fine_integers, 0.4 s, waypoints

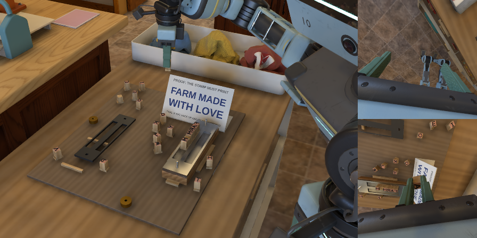R 419 -491 203, 2 -2 -100, -28 -96 2, 15. L 414 307 329, 0 0 -100, 0 -100 0, 110. Base. Camera 630 496 737, -20 -78 -59, -97 23 2
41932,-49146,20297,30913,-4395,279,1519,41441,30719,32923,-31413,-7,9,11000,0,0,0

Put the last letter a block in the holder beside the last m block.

42554,-36708,20470,30468,6031,457,1017,41434,30726,32927,-31415,-3,-2,11000,30,3,0
